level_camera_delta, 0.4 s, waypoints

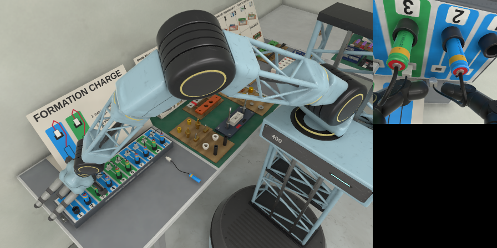R -387 856 555, -45 87 22, -53 -6 -85, 17, tips 0 -21 158, 30 122 159, 0 19 160, -30 124 157. Base. Camera 915, 0 70 71, 100 -1 0

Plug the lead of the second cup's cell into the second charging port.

R501502500500500500499t500500500i500503497m500500500r500500500 B500500500
